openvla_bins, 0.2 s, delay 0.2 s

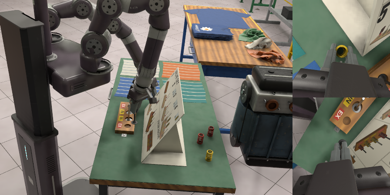R -52 54 1393, -25 74 63, 68 -33 65, 6. L 43 21 1707, 32 94 9, -73 31 -60, 26. Base. Camera 1732, 6 -86 -51

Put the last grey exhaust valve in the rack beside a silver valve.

118 133 151 128 118 122 9 128 128 128 128 128 128 57 128 128 128
